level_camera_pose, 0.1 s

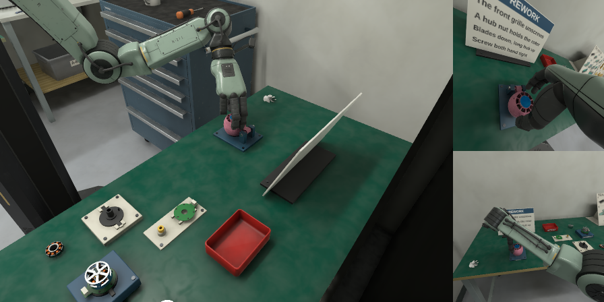R 27 495 733, 0 100 0, 21 0 -98, 74, tips 20 10 149, 31 104 150, 8 103 150, -13 48 79. Base. Camera 569, 0 66 75, 100 -1 0
R507624433500600500521500402074t500500500i500500500m500500500r500500500 B500500500

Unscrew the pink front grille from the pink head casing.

R507625433500600500509500400076t500499500r500500501
